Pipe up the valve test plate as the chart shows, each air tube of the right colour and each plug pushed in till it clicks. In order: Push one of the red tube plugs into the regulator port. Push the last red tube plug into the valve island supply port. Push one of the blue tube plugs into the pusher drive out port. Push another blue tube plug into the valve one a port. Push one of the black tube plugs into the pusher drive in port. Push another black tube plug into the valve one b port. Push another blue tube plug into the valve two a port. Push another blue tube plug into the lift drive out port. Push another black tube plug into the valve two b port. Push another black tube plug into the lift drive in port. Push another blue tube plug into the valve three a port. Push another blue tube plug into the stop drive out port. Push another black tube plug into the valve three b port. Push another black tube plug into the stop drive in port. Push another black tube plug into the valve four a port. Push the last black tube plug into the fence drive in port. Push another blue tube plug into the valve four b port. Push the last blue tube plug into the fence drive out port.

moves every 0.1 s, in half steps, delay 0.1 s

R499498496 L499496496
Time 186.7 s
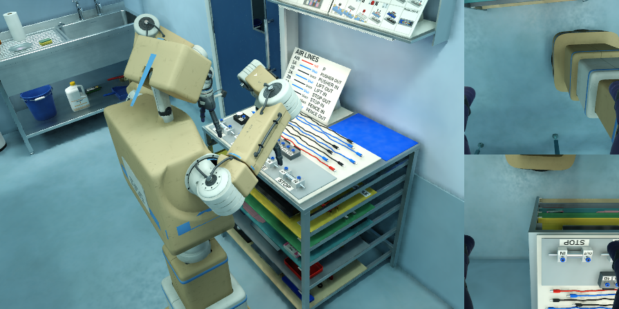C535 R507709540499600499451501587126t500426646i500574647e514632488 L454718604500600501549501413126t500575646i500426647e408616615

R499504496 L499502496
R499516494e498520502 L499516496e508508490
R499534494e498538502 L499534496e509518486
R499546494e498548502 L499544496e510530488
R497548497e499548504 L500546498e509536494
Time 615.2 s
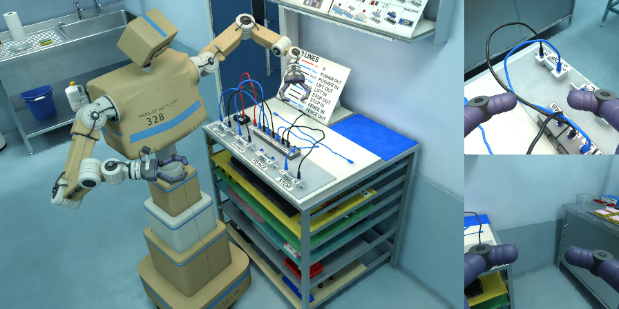C535 R442694509599508507507500400041t500471631i500528631e330720520 L545722649492555417400500509044t500531630i500470631e496659727

L545536609538488498500
L542540607541486499500
L542546605545486498500
L539554600547484500500
L537560590549486501500
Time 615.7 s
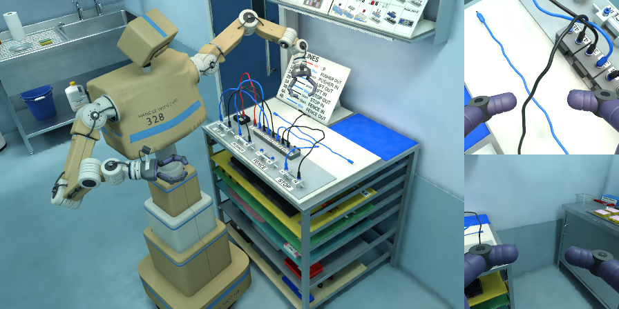C535 R442694510599508507507500400041t500471631i500528631e330720520 L558736678501581442400501499044t500531630i500470631e499653721

L534570580552490503500
L531580567552492503500
L522582551548496502500
L512578534539500501500
L504562518527504500500
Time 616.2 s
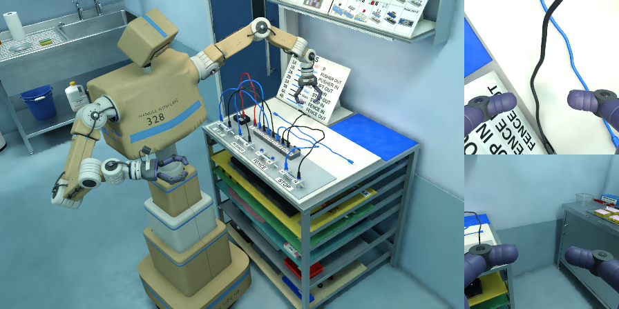C535 R442694509599508507507500400041t500471631i500528631e330720520 L566757697501598481400500494044t500531630i500470631e511657706

L500546508514504499500
L497524503
L497504503502500498500
hold
hold
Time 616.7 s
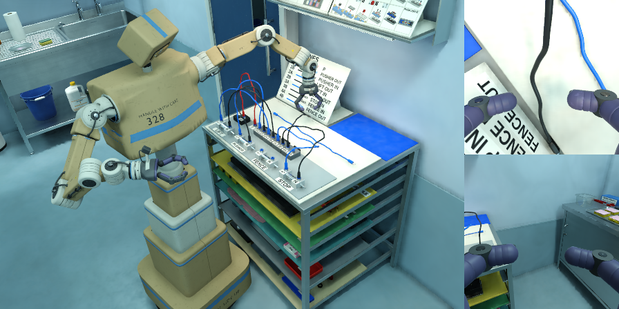C535 R442694510599508507507500400041t500471631i500528631e330720520 L567766699501600491400500496044t500531630i500470631e516663700

hold
hold
L496496499
L496494499
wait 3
R496502501 L496502499
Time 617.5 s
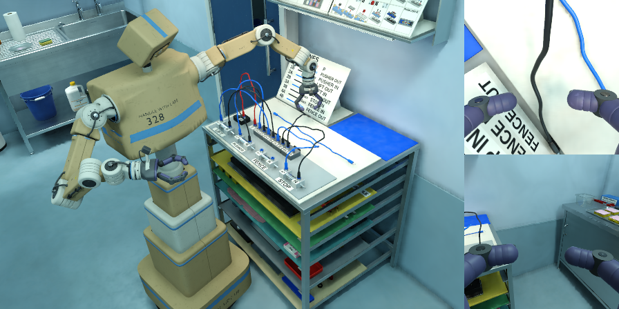C535 R442694509599508507507500400041t500471631i500528631e330720520 L567766699501600491400501496044t500531630i500470631e516662700

R496516501e502518500 L496514499e501526504
R496532501e503534497 L496530499e499550513
R496544501e502544500 L496542501e501564512
R496548499e500546502 L496548501e503564505
R498546498e500544502 L496544501e502558502
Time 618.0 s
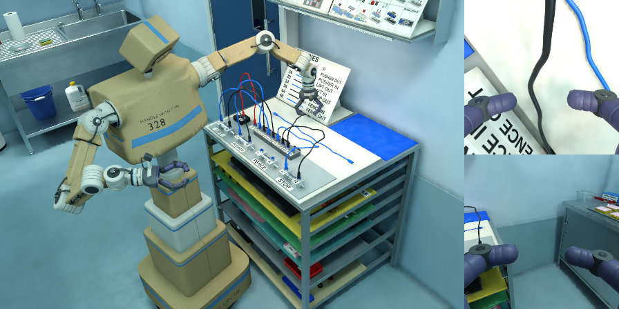C535 R442703510599508507507500400041t500471631i500528631e330726520 L567774699501600491400501496044t500531630i500470631e515671702

R496538501e502540498 L496536501e500552502
R496524501e505532493 L498522498e499544504
Re506516492 L496506499e500526502
hold
hold
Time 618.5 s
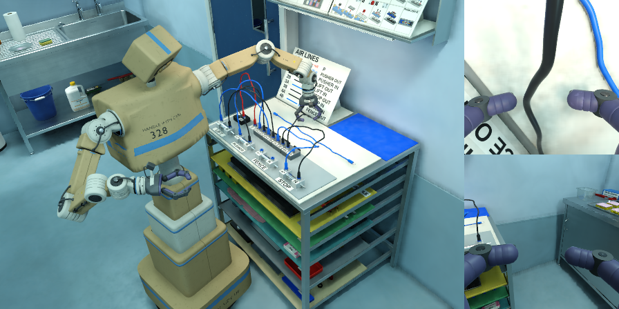C535 R442710509599508507507500400041t500471631i500528631e330735520 L567781699501600491400501496044t500531630i500470631e515683704

hold
hold
L503506495
L508514490t500493500i500505500
L505510495
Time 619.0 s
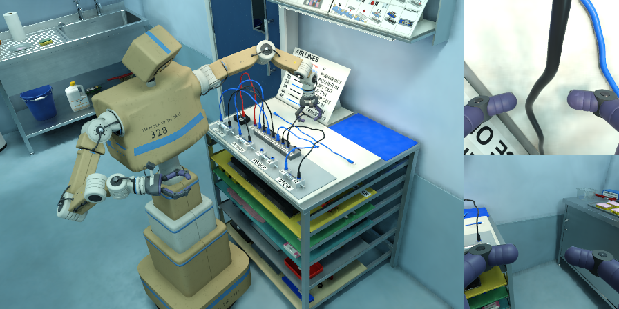C535 R442710509599508507507500400041t500471631i500528631e330735520 L568782698501600491400501496043t500530630i500470631e515684703

L500502498i500505500
Lt500497500i500505500
Li500505500
Lt500498500i500505500
Lt500498500i500505500
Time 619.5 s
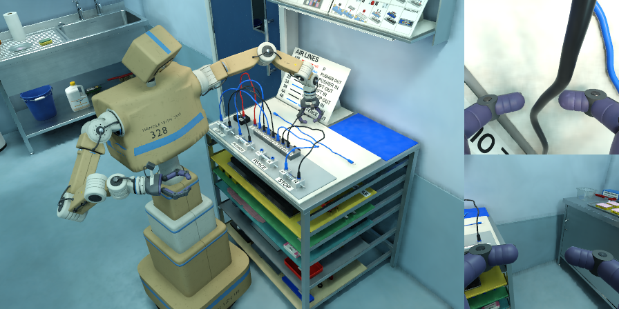C535 R442710509599508507507500400041t500471631i500528631e330735520 L568784698501600491400501496028t500523630i500478631e516685702

Lt500497500i500505500
R496498501 Lt500497500i500505500
Lt500496500i500505500
Lt500496500i500505500
Lt500496500i500505500
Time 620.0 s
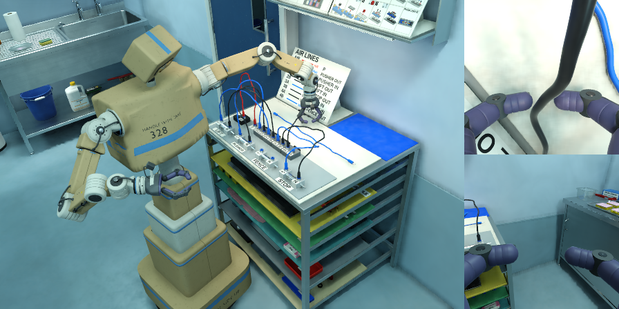C535 R442710510599508507507500400041t500471631i500528631e330735520 L568784698501600491400501496017t500518630i500485631e516685702

Lt500496500i500505500
Lt500496500i500505500
Lt500496500i500505500
Lt500496500i500505500
Lt500496500i500504500
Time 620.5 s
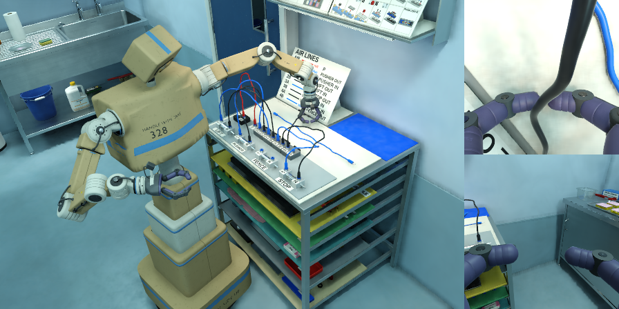C535 R442710510599508507507500400041t500471631i500528631e330735520 L568784698501600491400501496004t500512631i500492631e516685702

Lt500495500i500503500
L496494501t500495500
L492482500t500497499
L488468501t500498498i500505497
L476450501t500497497i500507496
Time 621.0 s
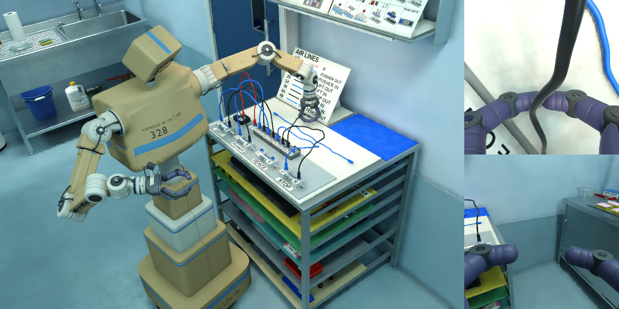C535 R442710510599508507507500400041t500471631i500528631e330735520 L568782698501600491400501496000t500508631i500494632e516684703

L466436504i500507496
L455434508
L447440512e462474550
L443446519i500506497e459470546
L439452528e452462543
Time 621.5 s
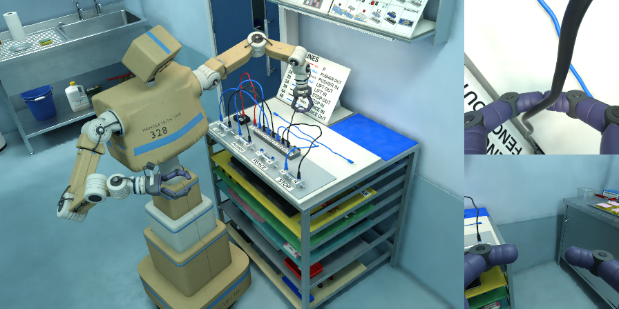C535 R442710510599508507507500400041t500471631i500528631e330735520 L558767699502600490400502496000t500508630i500495631e508677715

L432462536
L432472542
L433476548
L435480549
L440492554
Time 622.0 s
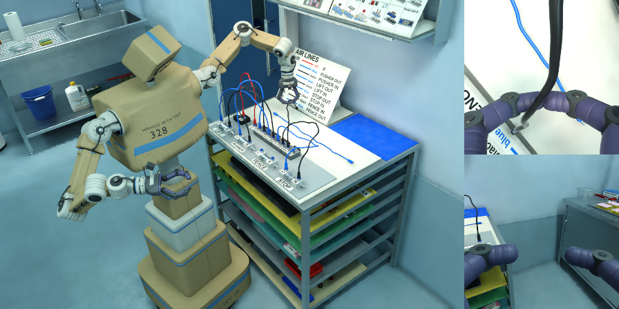C535 R442710510599508507507500400041t500471631i500528631e330735520 L542759710502600491400501496000t500508630i500496631e493667726

L450502560
L459504556
L469504544
L476502530
L481500523
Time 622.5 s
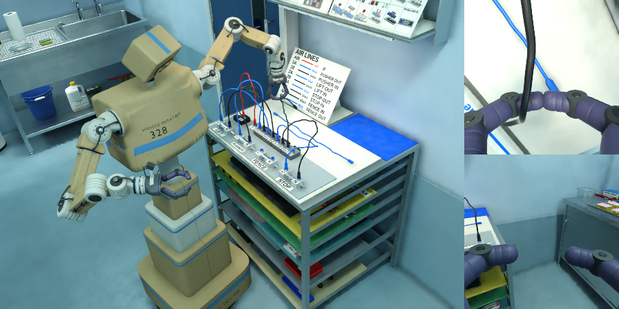C535 R442710510599508507507500400041t500471631i500528631e330735520 L531760723501600491400501496000t500508630i500496631e482663732

L489498513
hold
hold
hold
hold
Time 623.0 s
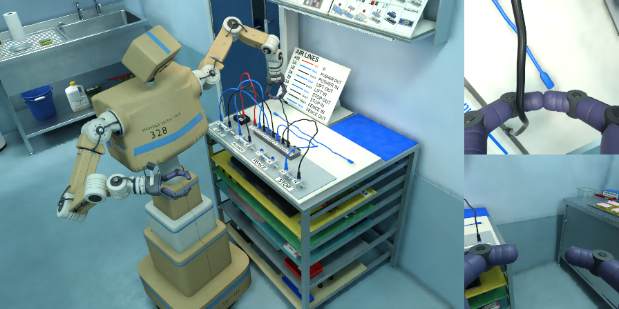C535 R442710509599508507507500400041t500471631i500528631e330735520 L530760725501600491400501496000t500508630i500496631e480663733

hold
hold
hold
hold
hold
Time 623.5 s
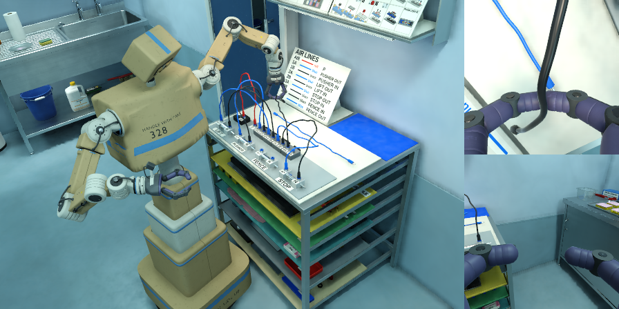C535 R442710510599508507507500400041t500471631i500528631e330735520 L530760725501600491400501496000t500508630i500496631e480663733

hold
hold
hold
hold
hold
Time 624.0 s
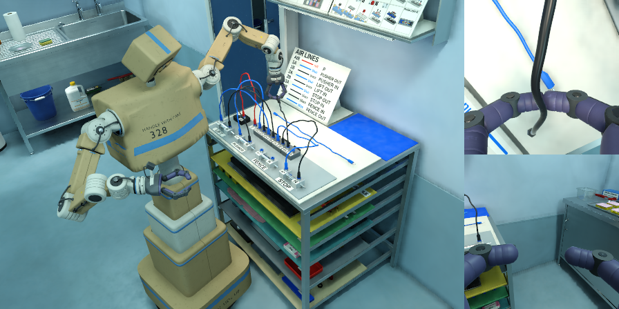C535 R442710510599508507507500400041t500471631i500528631e330735520 L530760725501600491400501496000t500508630i500496631e480663733

hold
hold
hold
hold
hold
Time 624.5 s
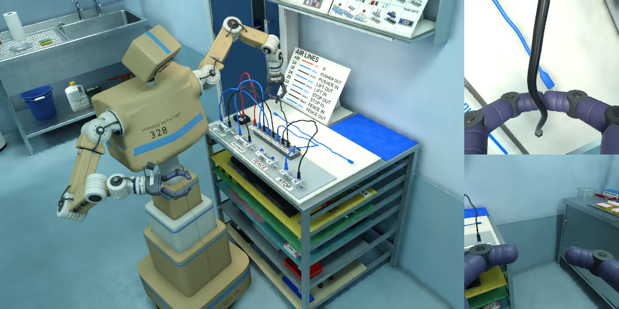C535 R442710510599508507507500400041t500471631i500528631e330735520 L530760725501600491400501496000t500508630i500496631e480663733

hold
hold
hold
hold
hold
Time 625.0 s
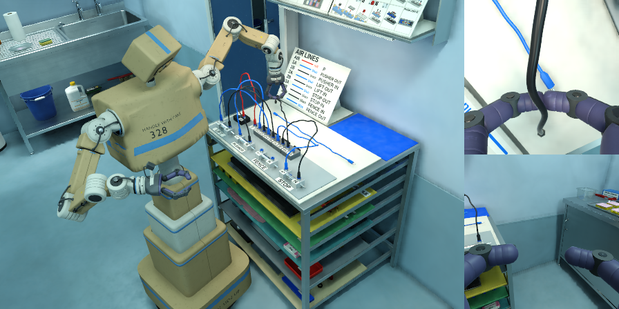C535 R442710510599508507507500400041t500471631i500528631e330735520 L530760725501600491400501496000t500508630i500496631e480663733

hold
L494504501t500494496i500509494
L490512500t500491494i500514490
L485524497i500515490
L483534498t500491494i500515490
L486538501
